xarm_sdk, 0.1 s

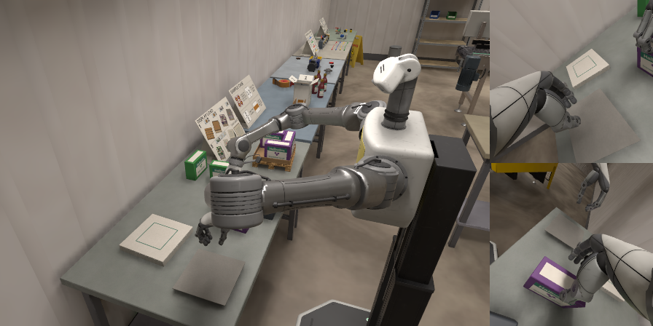R 585 -39 146, 0 -1 -100, 7 100 -1, 69, tips 12 8 134, 25 93 136, 7 93 136, -11 94 131. L 545 239 191, 0 0 -100, -100 0 0, 27, tips 15 -29 135, 25 -72 135, 6 -72 135, -11 -73 131. Base. Camera 172 975 986, 29 -81 -51, -94 -34 0
right.set_servo_cartesian([584.8, -39.4, 145.7, -179.6, 0.1, 175.9])
right.set_gripper_position(563)
right.move_thumb(11.6, 8.1, 134.0)
right.move_index(24.9, 93.0, 135.7)
right.move_middle(6.9, 93.1, 135.8)
right.move_ring(-11.5, 94.2, 130.9)
left.set_servo_cartesian([544.6, 238.5, 190.9, 180.0, -0.1, -89.9])
left.set_gripper_position(220)
left.move_thumb(15.0, -29.0, 134.6)
left.move_index(24.6, -72.3, 135.0)
left.move_middle(6.5, -71.9, 135.3)
left.move_ring(-10.9, -72.7, 130.9)
base.move(0.0, 0.0, 0.0)

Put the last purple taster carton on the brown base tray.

right.set_servo_cartesian([586.4, -42.1, 133.2, -179.7, 0.0, 175.9])
right.set_gripper_position(562)
right.move_thumb(11.6, 7.9, 134.0)
right.move_index(24.9, 93.5, 135.7)
right.move_middle(6.9, 93.6, 135.7)
right.move_ring(-11.4, 94.7, 131.4)
left.set_servo_cartesian([544.7, 237.9, 191.0, 180.0, 0.0, -89.9])
left.set_gripper_position(217)
left.move_thumb(14.9, -29.1, 134.6)
left.move_index(24.6, -71.5, 135.0)
left.move_middle(6.7, -71.7, 135.3)
left.move_ring(-11.4, -72.0, 130.9)
base.move(0.1, -0.2, 0.0)
